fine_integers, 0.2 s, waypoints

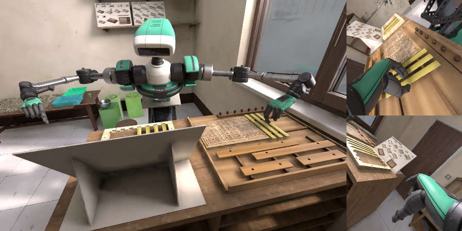R 413 -556 112, 38 30 -88, 69 54 48, 72, tips 15 -12 123, 15 105 124, 6 44 74, -10 40 66, -21 39 60. L 469 558 49, 0 0 -100, -10 100 0, 24, tips 15 -27 124, 23 -66 125, 6 -67 126, -10 -40 66, -21 -39 60. Base. Camera 1102 19 476, -87 5 -49, 9 100 -4
41275,-55628,11178,12462,25583,6586,7182,1516,-1230,12299,1497,10548,12363,618,4358,7444,-1001,4017,6621,-2117,3915,5963,46878,55849,4892,-1528,31375,21,2433,1469,-2711,12402,2343,-6624,12526,596,-6665,12554,-1003,-3982,6614,-2119,-3933,5976,0,0,0

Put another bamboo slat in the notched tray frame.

41292,-55610,11182,12416,25556,6618,7161,1493,-1193,12310,1484,10572,12413,620,4357,7434,-1006,4029,6601,-2059,3934,6012,46941,55938,4456,-1370,31400,68,2830,1469,-2411,12402,2343,-6924,12526,596,-6965,12554,-1008,-3988,6549,-2173,-3941,5936,9,-65,1
